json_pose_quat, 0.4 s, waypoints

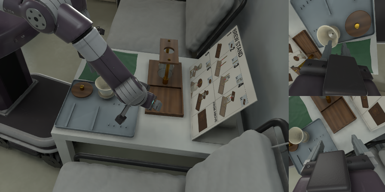R 589 -77 159, 8 58 -81, 99 -13 0, 92. L 336 42 113, 30 -11 -95, -88 34 -32, 32. Base. Camera 743 -652 844, -18 65 -74, 94 34 6
{"right": {"position": [0.589, -0.077, 0.159], "rotation": [0.204, -0.714, -0.628, -0.232], "gripper": 0.092}, "left": {"position": [0.336, 0.042, 0.113], "rotation": [0.093, -0.557, 0.815, -0.131], "gripper": 0.032}, "base": [0.000, 0.000, 0.000]}

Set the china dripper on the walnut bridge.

{"right": {"position": [0.590, -0.077, 0.159]}, "left": {"rotation": [0.090, -0.561, 0.813, -0.131], "gripper": 0.028}}
